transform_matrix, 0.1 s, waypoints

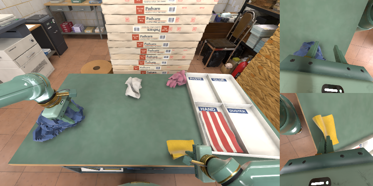R 255 -218 896, 47 14 -87, 88 -1 47, 3. L 391 302 1002, 8 -18 -98, -100 0 -8, 50. Base. Head 0 48. Camera 118 0 1457, 67 0 -74, 0 -100 0
right matrix: -0.056 0.882 0.467 0.255 0.991 -0.009 0.136 -0.218 0.124 0.470 -0.874 0.896; gripper: 0.003
left matrix: -0.015 -0.997 0.079 0.391 -0.984 0.001 -0.177 0.302 0.177 -0.080 -0.981 1.002; gripper: 0.050
base: 0.000 0.000 0.000
head: 0.001 0.836

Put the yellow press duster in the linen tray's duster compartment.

right matrix: -0.032 0.956 0.293 0.290 0.991 -0.009 0.137 -0.220 0.133 0.295 -0.946 0.933; gripper: 0.002
left matrix: -0.016 -0.998 0.063 0.391 -0.983 0.004 -0.183 0.302 0.182 -0.064 -0.981 1.002
head: -0.012 0.835
